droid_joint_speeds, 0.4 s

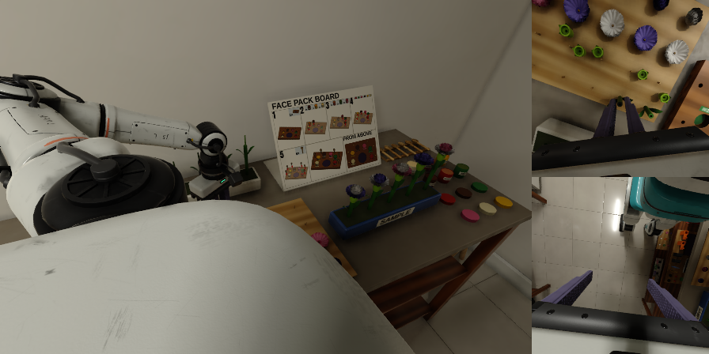R joints 100 42 -62 119 -65 115 -95, 331 -170 372, 0 0 -100, 0 100 0, 128. L joints 87 122 -115 110 -98 64 -69, 164 582 53, 0 0 -100, -86 -51 0, 20. Torso joints 402. Base. Head 69 39. Camera 101 80 602, 28 72 -63, 93 -36 0

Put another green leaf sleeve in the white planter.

[0.00, 0.00, 0.00, 0.00, 0.00, 0.00, 0.00, 0.00, 0.00, 0.00, 0.00, 0.00, 0.00, 0.00, 0.00, 1.00, 0.000, 0.000, 0.000, 0.000, 0.00, 0.00]
